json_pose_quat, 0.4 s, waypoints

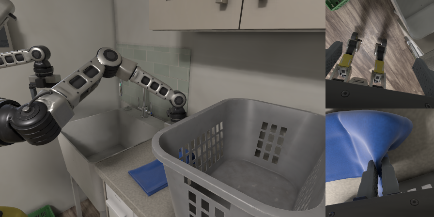R 303 -614 994, -11 -9 -99, 61 -79 0, 8. L 401 -41 1148, 0 0 -100, 0 -100 0, 110. Camera -403 -555 1436, 93 2 -36, 2 -100 1
{"right": {"position": [0.303, -0.614, 0.994], "rotation": [0.023, 0.945, 0.320, -0.068], "gripper": 0.008}, "left": {"position": [0.401, -0.041, 1.148], "rotation": [0.000, -1.000, 0.000, 0.000], "gripper": 0.110}}

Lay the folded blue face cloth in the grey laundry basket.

{"right": {"position": [0.303, -0.614, 0.998], "rotation": [0.021, 0.944, 0.323, -0.068], "gripper": 0.005}, "left": {"position": [0.401, -0.041, 1.152]}}
